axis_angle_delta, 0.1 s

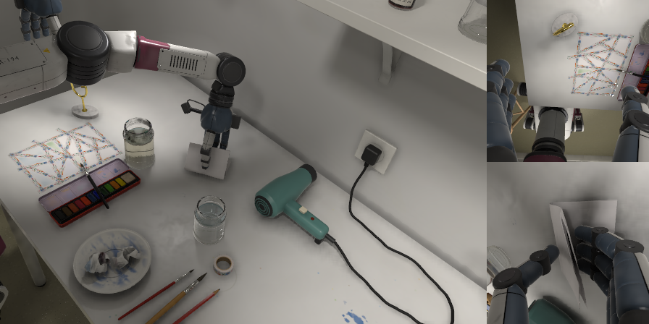R 710 -421 769, -36 -20 -91, 80 44 -41, 19, tips 0 -20 145, 23 17 147, 0 17 147, -23 17 147. L 527 -57 974, 0 0 -100, 0 -100 0, 126, tips 0 76 145, 23 -74 147, 0 -74 147, -23 -74 147. Camera 174 -947 1481, 58 45 -68, 69 -71 13

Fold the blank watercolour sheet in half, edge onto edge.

right position: -0.1 0.0 -0.2; gripper: 1.1; thumb: 0.0 0.4 0.0; index: 0.0 -0.5 0.0; middle: 0.0 -0.5 0.0; ring: 0.0 -0.5 0.0
left position: 0.0 0.0 0.0
